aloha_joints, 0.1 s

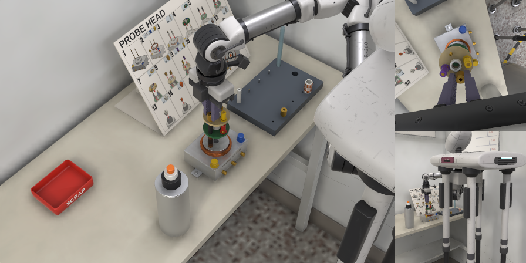R joints 58 112 -82 128 -68 83 164, 598 63 188, 0 0 -100, -100 6 0, 16. Torso joints 686. Base. Camera -97 766 1258, 48 -45 -76, -70 -72 -1
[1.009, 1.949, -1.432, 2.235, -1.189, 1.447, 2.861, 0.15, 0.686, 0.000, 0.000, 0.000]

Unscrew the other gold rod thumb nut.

[1.003, 1.930, -1.425, 2.233, -1.200, 1.465, 2.738, 0.07, 0.686, 0.000, 0.000, 0.000]
